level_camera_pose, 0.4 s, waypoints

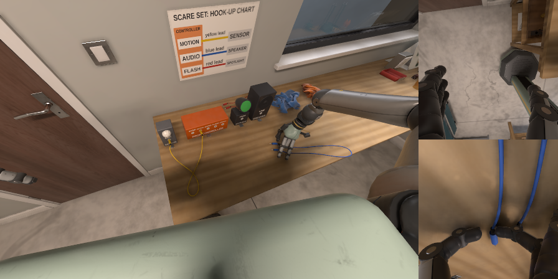R 386 658 433, -28 96 -7, -11 -10 -99, 18, tips 0 -19 129, 23 101 131, 0 17 130, -23 100 131. L -504 324 97, 0 100 0, 99 0 17, 126, tips 0 76 145, 23 -74 147, 0 -74 147, -23 -74 147. Base. Head -10 55. Camera 661, 0 82 57, 100 0 0
R596665358472596493489490401018t500500500i500500500m500500500r500500500 L374581274500600500599500517126t500500500i500500500m500500500r500500500 B500500500 E500500

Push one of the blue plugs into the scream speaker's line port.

R597665359472596497488494401019t500499501i500503497r500503497
